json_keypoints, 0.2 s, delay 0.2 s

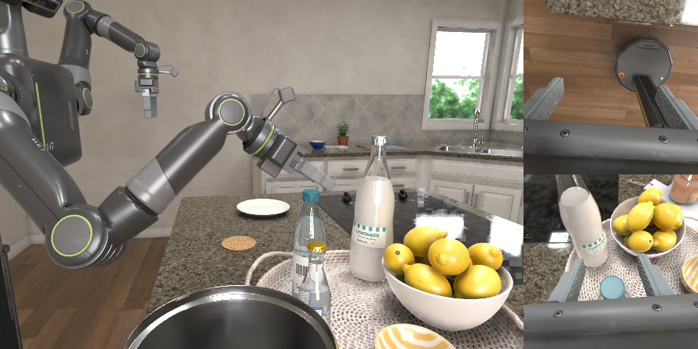R 715 -319 1173, 82 6 -58, 8 -100 1, 62. L 311 320 1276, 0 0 -100, 0 -100 0, 110. Camera 519 -894 1308, 15 97 -21, 99 -15 0
{"right": {"points": [616.9, -326.5, 1242.3, 711.3, -277.8, 1173.0, 718.2, -359.7, 1173.5]}, "left": {"points": [311.1, 319.7, 1396.0, 310.9, 254.7, 1276.0, 310.9, 384.7, 1276.0]}}

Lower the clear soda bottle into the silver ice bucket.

{"right": {"points": [616.8, -325.8, 1215.1, 711.3, -276.9, 1146.1, 718.1, -358.7, 1146.3]}, "left": {"points": [311.2, 319.8, 1395.9, 311.0, 254.8, 1275.9, 311.0, 384.8, 1275.9]}}
